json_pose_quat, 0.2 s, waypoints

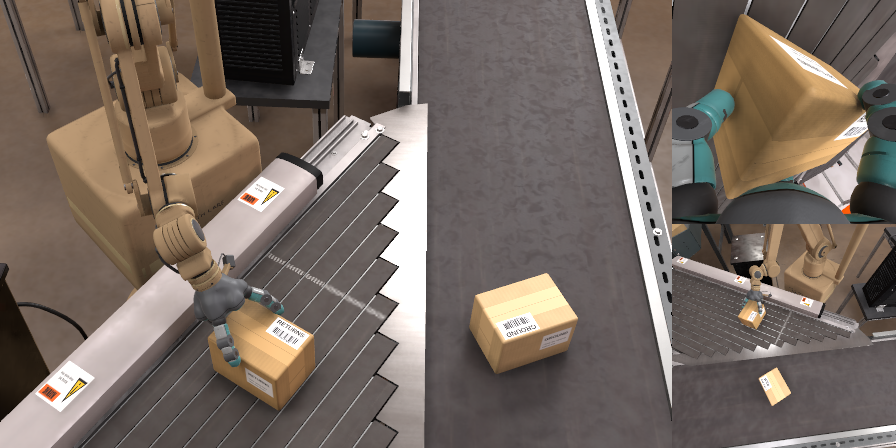R 533 -150 97, 51 14 -85, 82 23 53, 118, tips 0 -58 123, 65 38 120, -65 38 120. Camera 1344 -604 1417, -51 43 -75, 65 76 -1
{"arm": {"position": [0.533, -0.150, 0.097], "rotation": [0.168, 0.580, 0.767, 0.218], "gripper": 0.118, "thumb": [0.000, -0.058, 0.123], "index": [0.065, 0.038, 0.120], "middle": [-0.065, 0.038, 0.120]}}

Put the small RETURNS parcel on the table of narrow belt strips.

{"arm": {"position": [0.533, -0.150, 0.093], "rotation": [0.169, 0.581, 0.766, 0.219], "gripper": 0.103, "thumb": [0.000, -0.053, 0.124], "index": [0.027, 0.026, 0.122], "middle": [-0.026, 0.026, 0.122]}}
